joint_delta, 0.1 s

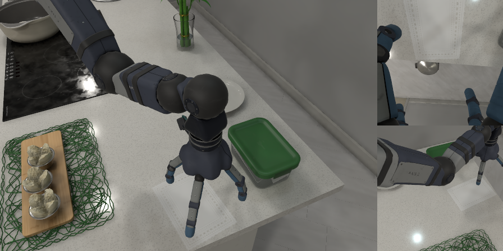R joints -56 39 74 0 -113 -26, 278 414 1041, 0 0 -100, 14 99 0, 144, tips 0 -80 147, 114 0 129, 0 80 147, -114 0 129. Torso joints 617. Base. Camera 641 456 1587, -70 -14 -70, -16 99 -4

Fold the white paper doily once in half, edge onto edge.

R495451510501538679483t500509500i500500500m500491500r500500500 B500500500
